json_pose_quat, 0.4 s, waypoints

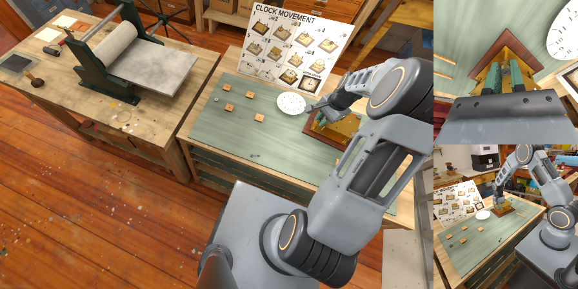R 545 -32 100, 0 0 -100, 71 71 0, 19. Base. Camera -3 191 729, 40 17 -90, 39 -92 0
{"arm": {"position": [0.545, -0.032, 0.100], "rotation": [0.002, -0.383, -0.924, -0.001], "gripper": 0.019}, "base": [0.000, 0.000, 0.000]}

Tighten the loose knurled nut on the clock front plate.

{"arm": {"position": [0.545, -0.032, 0.099], "rotation": [0.002, -0.765, -0.644, -0.002], "gripper": 0.000}}
